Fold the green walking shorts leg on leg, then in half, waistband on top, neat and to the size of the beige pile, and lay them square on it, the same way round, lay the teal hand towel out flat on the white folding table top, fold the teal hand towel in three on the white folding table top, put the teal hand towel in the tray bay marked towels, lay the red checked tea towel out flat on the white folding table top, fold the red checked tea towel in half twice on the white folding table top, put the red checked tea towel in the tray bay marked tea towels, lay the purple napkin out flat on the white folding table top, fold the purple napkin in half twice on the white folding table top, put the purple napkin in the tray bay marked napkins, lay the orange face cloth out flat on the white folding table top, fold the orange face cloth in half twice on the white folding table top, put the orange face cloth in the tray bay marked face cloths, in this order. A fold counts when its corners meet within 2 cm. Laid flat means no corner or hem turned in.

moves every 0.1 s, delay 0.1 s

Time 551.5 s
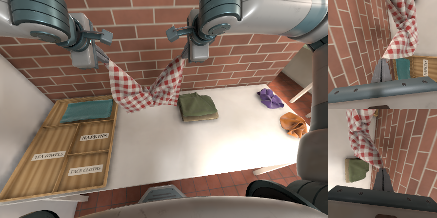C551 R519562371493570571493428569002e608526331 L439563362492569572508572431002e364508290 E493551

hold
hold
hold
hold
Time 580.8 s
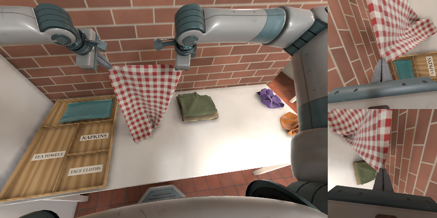C551 R515578380502578563504437578002e598531337 L431578380502577563495563423002e359518291 E493551

R486444550517492500500 L485443526516491500500
R487445549516492500500e496494500 L487443529516492500500
R487444549517492501500 L489444531516492500500
R488444547516492501500 L491446531516492500500
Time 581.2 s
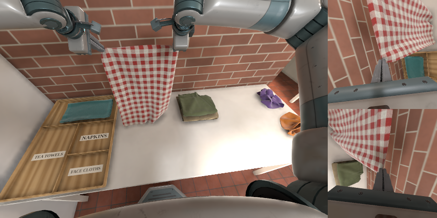C551 R510561396496566575498425566002e597526336 L426561389496566575502575434002e359514288 E493551

R490450540515493501500 L492454528514493500500e511490507
R493459531512494500500 L493462522512494500500
R496474519 L495475514
hold
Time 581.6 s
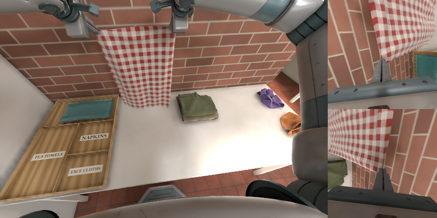C551 R506545409490555583493416554002e595523336 L423546398490554583507584446002e362510289 E493551

hold
R501497500
L500498499
hold
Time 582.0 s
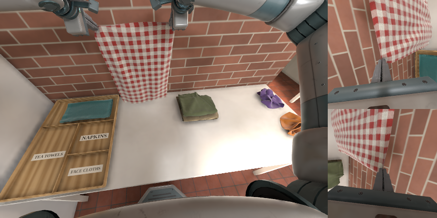C551 R506544410489553584493415553002e595523336 L423545399490553584507585448002e362510289 E493551

hold
hold
hold
hold
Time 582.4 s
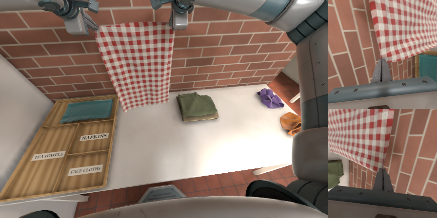C551 R506544410489553584493415553002e595523336 L422545399490553584507585447002e362510289 E493551

hold
hold
hold
hold
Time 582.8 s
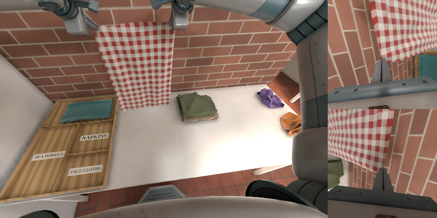C551 R506544410489553584493415553002e595523336 L422545399490553584507585447002e362510289 E493551

hold
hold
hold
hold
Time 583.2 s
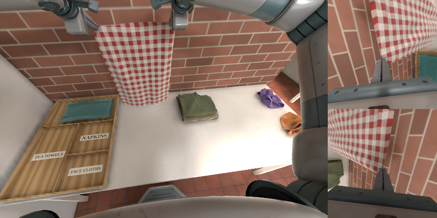C551 R506544410489553584493415553002e595523336 L422545399490553584507585447002e362510289 E493551

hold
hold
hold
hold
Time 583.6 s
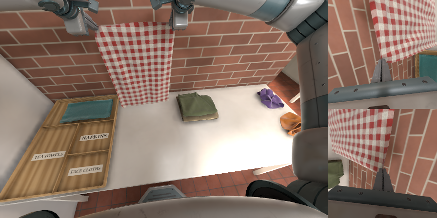C551 R506544410489553584493415553002e595523336 L422545399490553584507585447002e362510289 E493551

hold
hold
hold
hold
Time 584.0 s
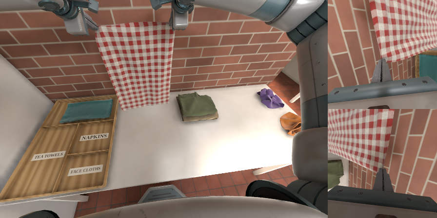C551 R506544410489553584493415553002e595523336 L422545399490553584507585447002e362510289 E493551

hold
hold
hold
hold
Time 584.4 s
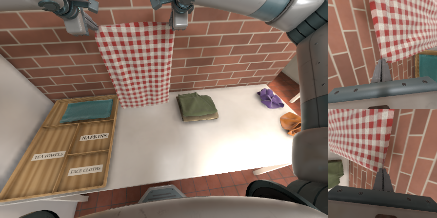C551 R506544410489553584493415553002e595523336 L422545399490553584507585447002e362510289 E493551

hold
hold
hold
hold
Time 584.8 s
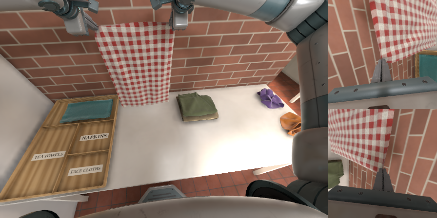C551 R506544410489553584493415553002e595523336 L422545399490553584507585447002e362510289 E493551

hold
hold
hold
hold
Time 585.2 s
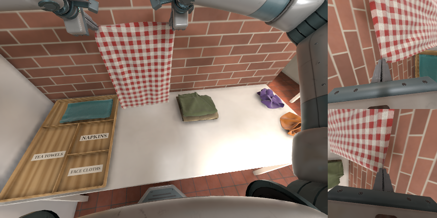C551 R506544410489553584493415553002e595523336 L422545399490553584507585447002e362510289 E493551

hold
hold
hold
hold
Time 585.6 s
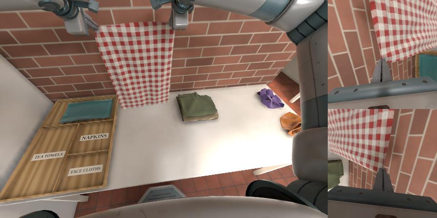C551 R506544410489553584493415553002e595523336 L422545399490553584507585447002e362510289 E493551

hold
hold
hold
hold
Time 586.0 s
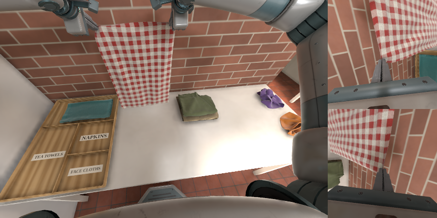C551 R506544410489553584493415553002e595523336 L422545399490553584507585447002e362510289 E493551

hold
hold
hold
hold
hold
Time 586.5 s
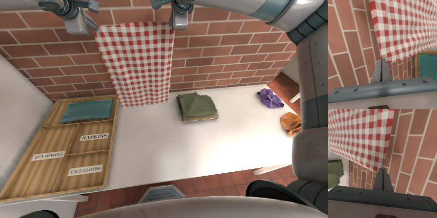C551 R506544410489553584493415553002e595523336 L422545399490553584507585447002e362510289 E493551

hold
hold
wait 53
R500500515502500500500 L498500516501500501500
R499502531503500500500 L495502533502499501500
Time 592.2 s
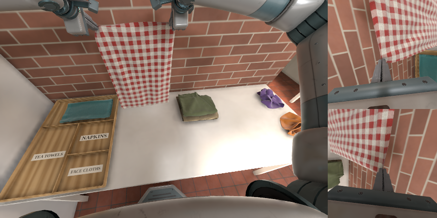C551 R506544411489553584493415553002e595523336 L422545400490553584507585448002e363510290 E493551

R497509547504500501500 L493508549504499501500
R497517553505500501500 L491514555505499501500e516517527
R497524545505500501500 L492520547505500501500
R499528530505500501500e493523508 L494524532505500501500
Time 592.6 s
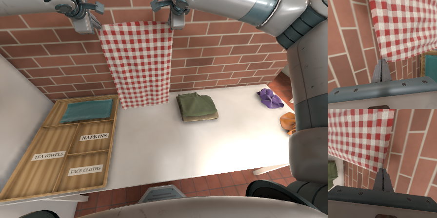C551 R505547424489551585494414550002e592527338 L421548413489551586506586450002e366513295 E493551

R501536510503501500500e499523505 L497532510503500500500
R503543492500501500500e504524503 L500540491500499500500
R505548476497500499500e508523501 L502545476496499500500
R507549466494500499500 L504546465493499500500
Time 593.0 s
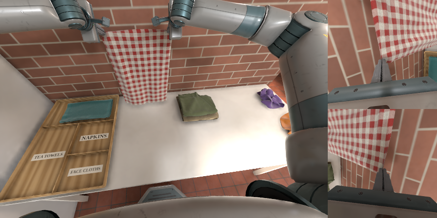C551 R505559427488549587494413548002e592533340 L420558417489549587506587452002e367518299 E493551

R509548456492500499500 L505546457492500499500
R510545448490501499500 L506546450491500499500e488511492
R509544443489501498500 L506545446490500499500
R508544441489501498500 L506545443489499499500
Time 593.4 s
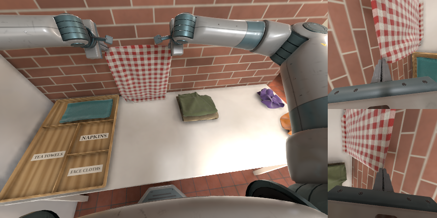C551 R507573415489555582494417555002e596539339 L422572405490555583507583445002e363523297 E493551

R508546443489500498500 L507546442489499499500
R508547446489500498500e508515498 L508548443488499499500
R509546448489500498500e507514498 L507549445488499499500
R510546448489500498500 L506549446488499499500
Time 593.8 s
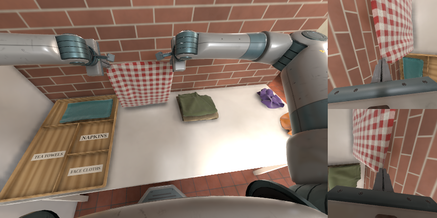C551 R509587398490564576492423564002e600544338 L424587388490564576508577436002e359526295 E493551

R509546448488500498500 L506548447489500499500e494513498
R508547447488501498500 L506547447489500499500
R507549448488501498500 L507548446489500498500
R508551448489501498500 L507549445488499499500
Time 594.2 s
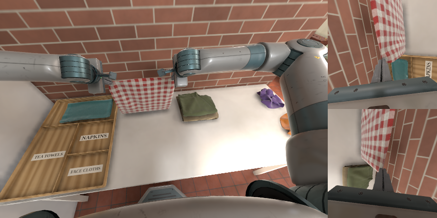C551 R511602383491573568491431572002e602549338 L427602372491573568509569428002e357531294 E493551

R508551449489500498500 L506549446488499499500
R509550449489500498500 L506548447488499499500e499519504
R509550447489500498500 L505548446488500499500e498521502
R509551445489500498500 L505548445489500499500e497523502
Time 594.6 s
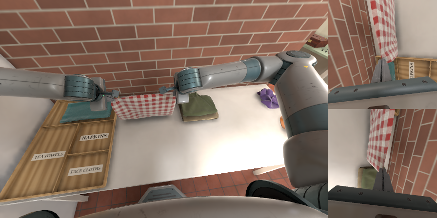C551 R513618367492580559490440580002e602557337 L429617356492580559510560420002e356537294 E493551

R508552443489500498500 L506550445489500499500e499527504
R507552444489500498500 L506551445489499499500e501530506
R508553444489500498500 L505553445489499499500e501534505
R508553446489500498500e498525497 L504554445489500499500e501536503
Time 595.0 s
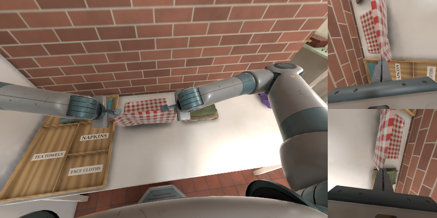C551 R515634351493586550489449586002e602567337 L431633340493587550511550414002e356545295 E493551

R509554445489500498500e499538492 L504554446490500499500e502538502
R510554446490500498500e499541490 L505554447490500499500e504539502
R510554446489501498500e501545487 L506553447490500499500
R510551449490501498500e501540487 L506551448489500499500
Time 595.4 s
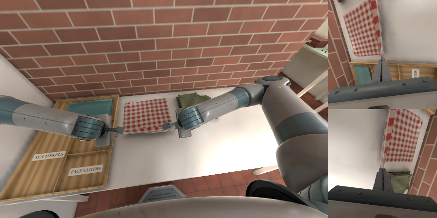C551 R518653333494592539488461591002e601582334 L433652323495592539512540409002e357560297 E493551

R508549451490501498500e500537487 L505550450489500499500
R507547453490500498500e499535487 L504548452489499500500
R507544454491500498500e499533487 L504545455491499500500
R508540456492500498500 L504541457492499500500e503541491
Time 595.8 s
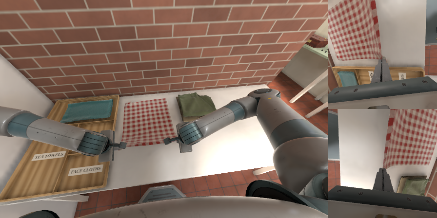C551 R519668319496596529488470595002e600594330 L435667308496596529512529405002e359572297 E493551

R508537460 L504538461e500545484
R507534463 L503536463497500500500e500544482
R505533466 L502534466
R505531469499500500500 L502531468
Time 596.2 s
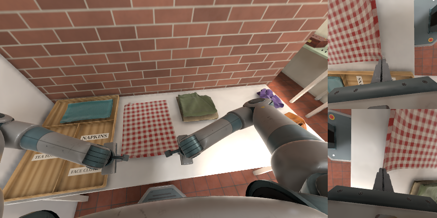C551 R521679307497597525488474596002e599603325 L436679297497597525512525404002e359586292 E493551

R504530471 L501529471e501534482
R504529474 L501527474e499534477
R503524478 L500523478e498528479
R503519482 L500518483e499520485
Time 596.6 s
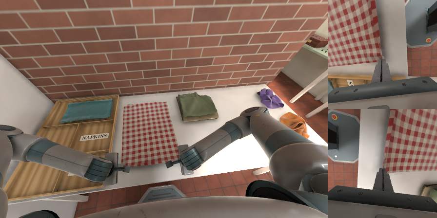C551 R522687300496597525488475596002e599609321 L437686290497597525512525404002e360594288 E493551

L499511489e500511492
R503506493 L499506493e500505496
Le499501499
hold
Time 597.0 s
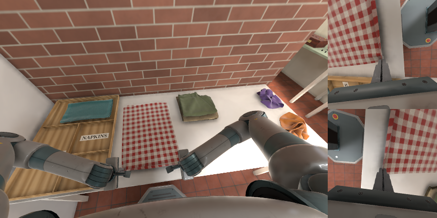C551 R522691297496597525488475596002e599613319 L437690287497597525512525404002e360599284 E493551

hold
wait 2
R501493505 L498494504
R501486512 L498487511
R502476521 L498477520
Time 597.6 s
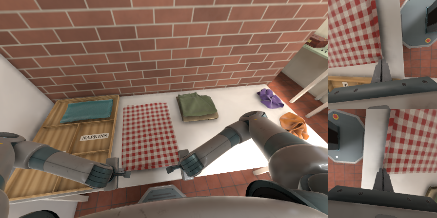C551 R522691297496597525488475596002e599613319 L437690287497597525512525404002e360599284 E493551

R503469527 L499469527
R502463532 L498462532
R500460536 L496459535
R498457538502500499500e503460522 L495456537501500501500
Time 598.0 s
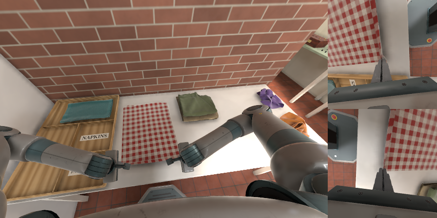C551 R522681306496597525488475596002e601603324 L437681296497597525512525404002e358589289 E493551

R497454540504500499500e501459522 L495454538504500501500
R497451543507500500500e501459520 L494451540506500502500
R497448546509500500500e503459517 L493448543509499502500e495460510
R498446549510501500500e504457515 L492446546510499502500e495458509
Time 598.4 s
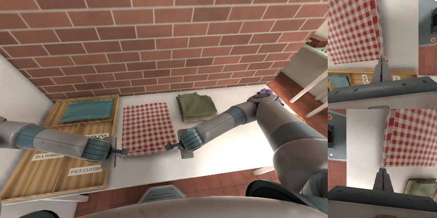C551 R521669317496596528488472595002e602594329 L436669307497596528512528405002e357581291 E493551

R498444551511501501500e505456514 L492443549511499502500
R497443552511500501500 L492442550511500502500
R495443553511500501500 L491440552511500503500
R494443553511500500500 L490441554511500503500
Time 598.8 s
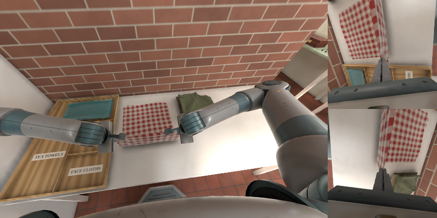C551 R519650335494592539489461591002e603577334 L434649324496592539512539409002e355565293 E493551

R493443553512501500500 L490442556511499503500e497460502
R494443554512501500500 L489443557511499502500e497463500
R494442554512501501500 L489442556512499502500e497464498
R494443554512500501500 L489442555512499502500
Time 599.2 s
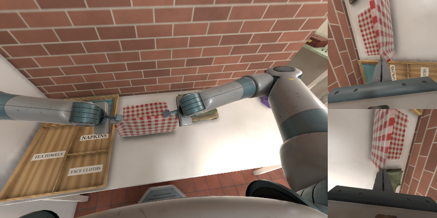C551 R516633351493587549489450586002e603565336 L431632341494587549511549414002e354553293 E493551

R494443553512500501500 L490442554512499502500
R494443554512500501500 L491442553512499502500
R494442555512501501500 L491443553512500502500
R494442556512501501500 L492443555513500502500
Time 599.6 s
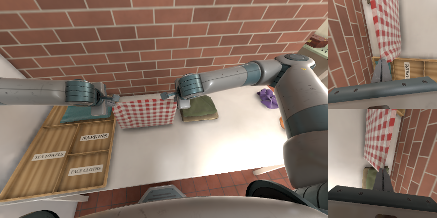C551 R514617368492580559490440580002e603556337 L428615358493580559510560420002e354545293 E493551

R495442555513500501500e498471501 L492443556513500502500e507477504
R496442555513500501500 L492444556513499502500
R496442554513500501500 L492445555513499502500
R497443554513500501500 L492446554513499502500
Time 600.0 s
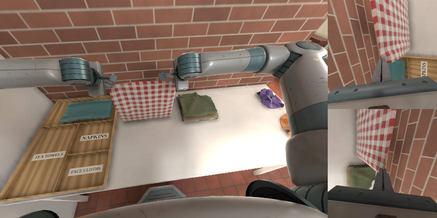C551 R511599385491572569491431572002e602547337 L426599375492572569509569428002e356538294 E493551

R496445553513500501500 L491446553512499502500
R496447551512501501500 L492447553512499502500
R495449550512501502500 L492448552512499502500e513486510
R496450550511501502500e489484503 L491449552512500502500e513486510
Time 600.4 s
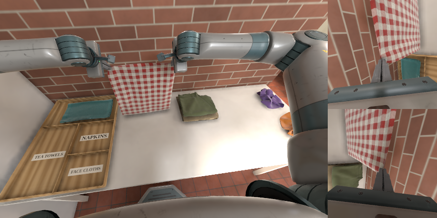C551 R510585400490564576492423564002e601543338 L425585390490564576508577436002e358535296 E493551

R496449551511500501500 L489449551511500502500
R496450551511500501500 L490450551511500502500
R497454551511500501500 L491453551511499502500
R498459548511501501500 L492458547510499502500
